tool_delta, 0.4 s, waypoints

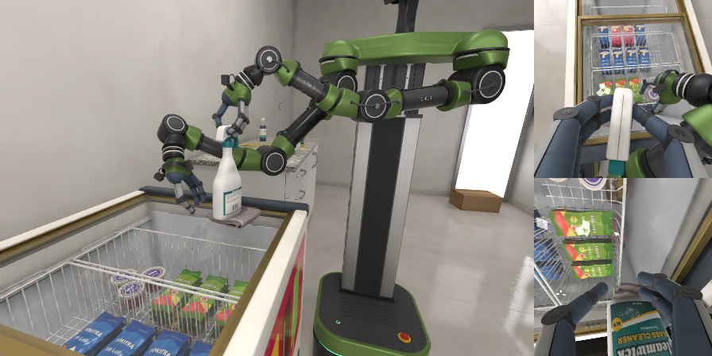R -215 272 712, 37 93 6, 14 -12 98, 40, tips 0 -29 146, 12 28 147, -12 28 146. L -114 52 711, -23 87 -44, -89 0 45, 17, tips 0 16 144, 12 -18 146, -12 -18 147. Camera 1163, 0 25 97, 100 -1 0

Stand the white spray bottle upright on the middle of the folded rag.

R500500500501500499499t500500500i500500500m500499500 L500500499500500500503t500503500i500498500m500498500
